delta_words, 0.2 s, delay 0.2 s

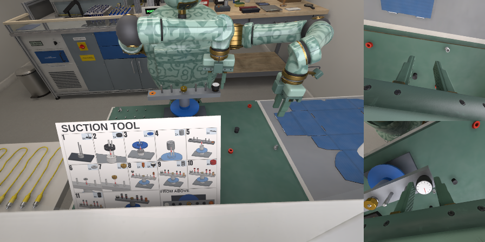R 120 398 614, 0 100 0, 99 0 -15, 39. L 335 432 491, 0 100 -1, -6 -1 -100, 39. Base. Camera 577, -3 70 72, 100 5 0

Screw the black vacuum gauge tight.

R right 0 ccw 29 close 39 L right 0
